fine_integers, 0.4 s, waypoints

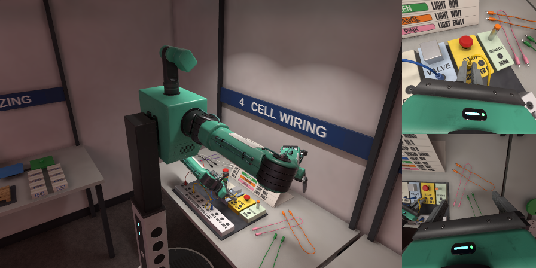R 435 -456 337, 34 8 -94, 22 -98 0, 110. L 369 -126 74, 67 -37 -64, -49 -87 -1, 11. Base. Camera -509 -1103 1089, 50 76 -42, 83 -55 -1
43484,-45592,33700,-30331,-3394,-5498,11000,36939,-12633,7390,25851,-6803,12120,1149,0,0,0

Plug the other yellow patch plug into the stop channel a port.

43440,-45590,33729,-30337,-3429,-5528,11000,36828,-12709,6689,25898,-6944,12032,21,23,-19,-2
